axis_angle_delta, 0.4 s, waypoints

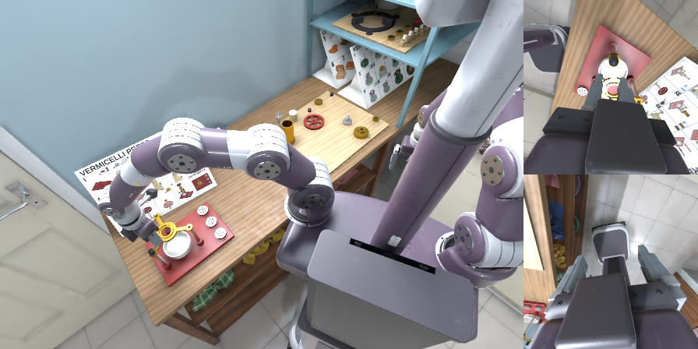R 369 -50 181, 0 0 -100, 0 -100 0, 94. L -173 606 193, -1 1 -100, 14 99 0, 30. Base. Camera -313 68 948, 51 34 -79, 43 -90 -12

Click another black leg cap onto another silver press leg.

right position: 0.0 0.0 0.0; rotation: 0.49 0.87 -0.02 0.1
left position: 9.0 -1.3 -0.6; rotation: -0.01 -0.01 -1.00 24.9; gripper: 3.4
base: 0.0 0.0 0.0
